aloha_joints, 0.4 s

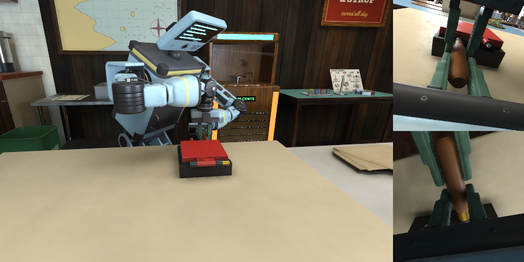R joints 118 42 -89 122 89 -91 -52, 420 -156 50, 0 0 -100, 74 67 0, 24. L joints 86 17 -104 122 -40 -62 -89, 397 -131 47, 67 -74 0, -74 -67 0, 25. Torso joints 371. Base. Camera 901 -883 373, -55 77 -32, 81 59 0
[1.502, 0.293, -1.816, 2.127, -0.700, -1.078, -1.545, 0.22, 2.060, 0.739, -1.550, 2.137, 1.550, -1.581, -0.909, 0.21, 0.371, 0.000, 0.000, 0.000]

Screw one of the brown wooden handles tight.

[1.500, 0.293, -1.817, 2.130, -0.702, -1.081, -1.547, 0.00, 2.060, 0.742, -1.549, 2.139, 1.550, -1.582, -0.911, 0.34, 0.371, 0.000, 0.000, 0.000]
